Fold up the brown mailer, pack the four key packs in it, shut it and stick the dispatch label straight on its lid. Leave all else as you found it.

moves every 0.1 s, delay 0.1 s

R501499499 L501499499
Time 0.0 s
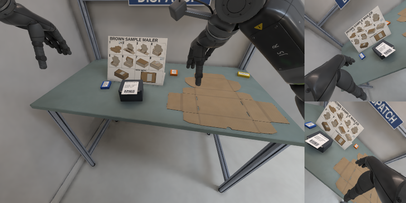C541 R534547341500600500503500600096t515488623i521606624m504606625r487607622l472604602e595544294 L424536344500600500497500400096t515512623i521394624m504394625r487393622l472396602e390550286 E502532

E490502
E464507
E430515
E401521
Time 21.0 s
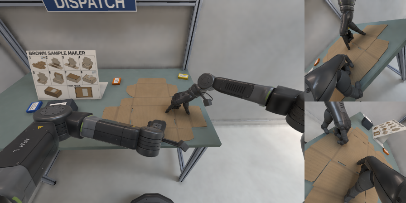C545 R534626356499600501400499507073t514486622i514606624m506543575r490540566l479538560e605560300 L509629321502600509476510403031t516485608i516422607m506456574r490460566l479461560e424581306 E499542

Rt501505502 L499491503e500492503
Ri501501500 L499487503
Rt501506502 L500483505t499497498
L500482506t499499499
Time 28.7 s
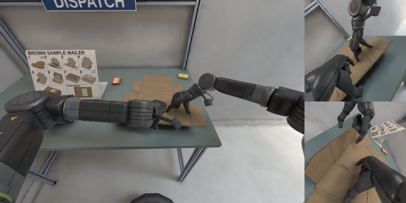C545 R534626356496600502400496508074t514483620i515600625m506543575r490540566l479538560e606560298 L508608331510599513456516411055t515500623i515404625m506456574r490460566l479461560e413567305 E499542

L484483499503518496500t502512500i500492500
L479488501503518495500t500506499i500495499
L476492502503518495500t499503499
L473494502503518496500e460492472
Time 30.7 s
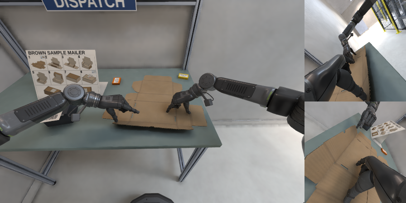C545 R534626357497600502400496508074t515483620i516600625m506543575r490540566l479538560e606560299 L470611338542591505410542489071t515513623i515396624m506456574r490460566l479461560e379575276 E499542

Ri504493502 L507491527e516499520
L513491526e519499522
Ri504492502 L519493523e521499523
L525495517500503500500e523500523
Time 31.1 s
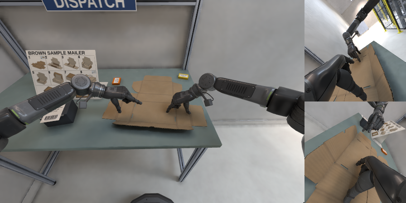C545 R534626357497600502400496508074t515483620i516600625m506543575r490540566l479538560e606560298 L474608349542591505410542489071t515513623i515396624m506456574r490460566l479461560e386574284 E499542

Ri503491502 L528497511501505500500e524501522
L530500503501506500500e522502518
L531502495500507500500e519502514
L529503489500507500500
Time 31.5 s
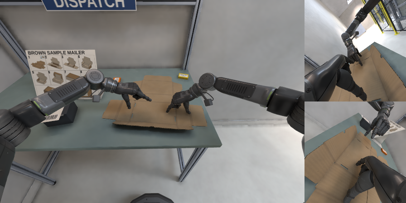C545 R534626356496600501400496508074t515483620i516600625m506543575r490540566l479538560e606560298 L486607353542591502409542496071t515513623i515396624m506456574r490460566l479461560e395574293 E499542

L526505484500506500500
L521506481500505500500
L516506479500505500500
Rt500502500 L510505480501504500500
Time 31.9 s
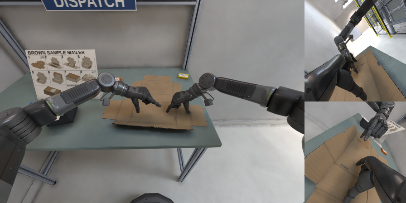C545 R534626356496600501400496508074t515483620i516600625m506543575r490540566l479538560e606560298 L496609346542591498409542504071t515513623i515396624m506456574r490460566l479461560e401576296 E499542

L507506481500504499500
Rt500502501 L503505485
L501503491
Ri503491502 L497497505500499500500e499495501
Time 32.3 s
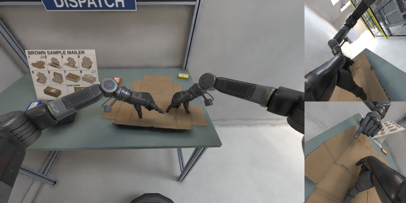C545 R534626356496600501400496508074t515483619i516600625m506543575r490540566l479538560e606560298 L499612339543590496410543508071t515513623i515396624m506456574r490460566l479461560e400578295 E499542

L493492519500497500500
L485489527500494500500
L477489528500493500500
L468490523500492500500
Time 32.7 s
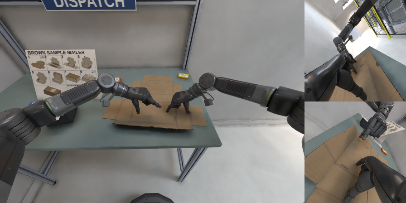C545 R534626356496600501400496508074t515483620i516600625m506543575r490540566l479538560e606560298 L494609347543590499410543502071t515513623i515396624m506456574r490460566l479461560e400576296 E499542

L466492515500492500500
L477495507
hold
Rt500502501
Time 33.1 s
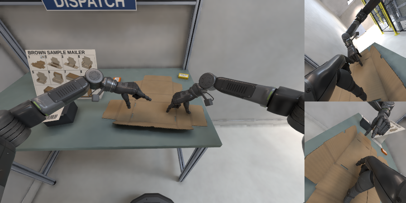C545 R534625356496600502400496508074t515483620i515600625m506543575r490540566l479538560e606560298 L484606353543590502410543495071t515513623i515396624m506456574r490460566l479461560e396575293 E499542

Ri503492502
L500500499
hold
hold
L500500499
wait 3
